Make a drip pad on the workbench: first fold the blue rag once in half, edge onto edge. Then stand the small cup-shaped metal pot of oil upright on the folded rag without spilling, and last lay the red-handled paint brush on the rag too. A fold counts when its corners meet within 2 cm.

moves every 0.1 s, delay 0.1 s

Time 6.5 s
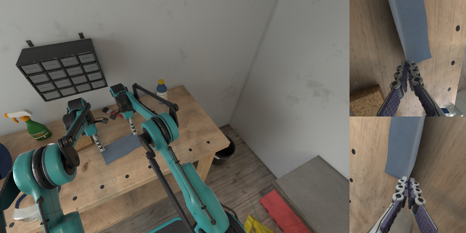C548 R442689389519594472446534577002e490602323 L403689362520594472553466423002e428591288

hold
hold
hold
hold
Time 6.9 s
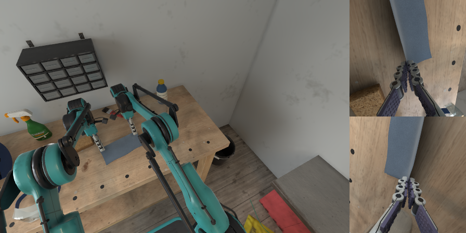C548 R442689390519594472446534577002e490603324 L402689362519594472553466422002e428592289

R501497500
L501497499
hold
R501498499
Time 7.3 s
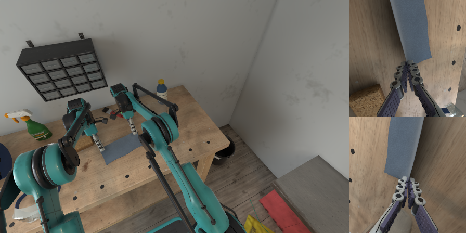C548 R442689390519594472446534577002e490603324 L402689362519594472553466423002e428592289

hold
hold
R501498499500500500524 L500498499500500500523
hold
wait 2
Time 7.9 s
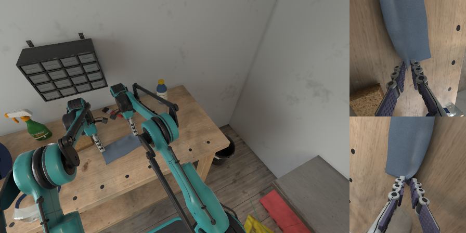C548 R442689390519594472446534577024e490602324 L402689362519594472553466423024e428591288

hold
hold
R499492501 L500492501
R497480505 L497481505
R494474510500506502514 L490473504501500501503
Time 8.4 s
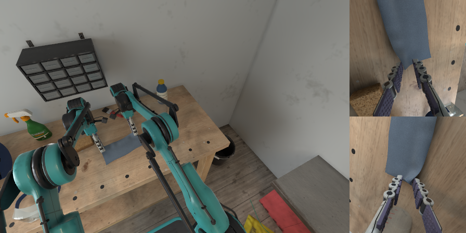C548 R442688390519594472446534577026e490603324 L402688363519594472553466423026e428591288

R493476515500515506500 L481471497503500502500
R492483521500524510528 L469470487505500503506
R491488527501529513500 L458467479507500505500
R490490532503532514525 L450464473508500506500
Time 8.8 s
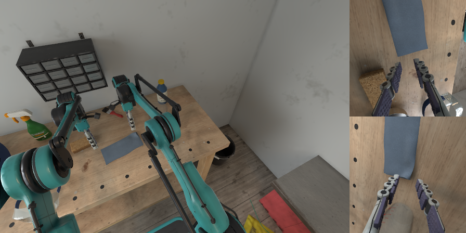C548 R439681396507595469459531586052e492604326 L394678361517595475554470421032e427588285

R489491536504533514500 L446462471509500506500
R489490537505533513515 L445461471510500506500
R488490538506532512500 L445461471510500507500
R489490537507532512514 L445462471509500507503
